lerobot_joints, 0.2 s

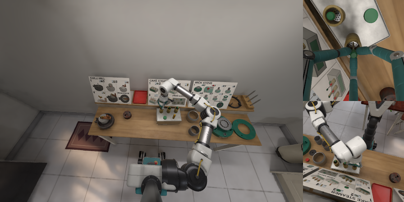R joints 91 32 -85 83 -90 94 108, 564 -80 211, -2 1 -100, -55 83 2, 9, tips 0 -11 199, 10 6 199, -9 5 199. Torso joints 388. Base. Camera 64 -3 1100, 54 3 -84, 5 -100 0
{"j1.pos": 90.6, "j2.pos": 31.9, "j3.pos": -85.1, "j4.pos": 83.3, "j5.pos": -90.1, "j6.pos": 94.5, "j7.pos": 107.9, "grip.pos": 5, "thumb_x.pos": 0.0, "thumb_y.pos": -10.9, "thumb_z.pos": 199.4, "index_x.pos": 10.0, "index_y.pos": 6.3, "index_z.pos": 199.3, "middle_x.pos": -8.6, "middle_y.pos": 5.0, "middle_z.pos": 199.4, "t1.pos": 388.4, "forward.pos": 0.0, "left.pos": 0.0, "turn_left.pos": 0.0}

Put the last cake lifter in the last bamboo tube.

{"j1.pos": 90.0, "j2.pos": 31.9, "j3.pos": -85.4, "j4.pos": 83.3, "j5.pos": -90.5, "j6.pos": 93.8, "j7.pos": 107.9, "grip.pos": 0, "thumb_x.pos": 1.0, "thumb_y.pos": -2.7, "thumb_z.pos": 197.0, "index_x.pos": -1.9, "index_y.pos": -1.7, "index_z.pos": 194.2, "middle_x.pos": 4.4, "middle_y.pos": -1.0, "middle_z.pos": 194.4, "t1.pos": 388.4, "forward.pos": 0.1, "left.pos": -0.1, "turn_left.pos": 0.0}
